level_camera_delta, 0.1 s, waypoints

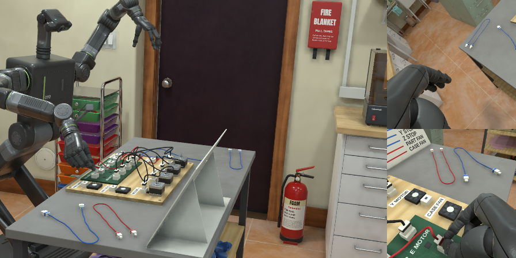R -314 584 1672, 59 80 -2, -5 1 -100, 0, tips 13 40 123, 17 52 124, 7 44 66, -10 41 59, -21 41 53. L -215 236 2423, 0 100 0, -88 0 48, 96, tips 15 12 123, 21 -106 124, 4 -106 125, -13 -107 122, -28 -104 102. Base. Camera 1498, 1 25 97, 100 -5 0

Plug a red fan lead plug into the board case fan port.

R500512501500500500501t503516494i503485493m500501498r500502497l500501497 L501500500500500500500 B500500500
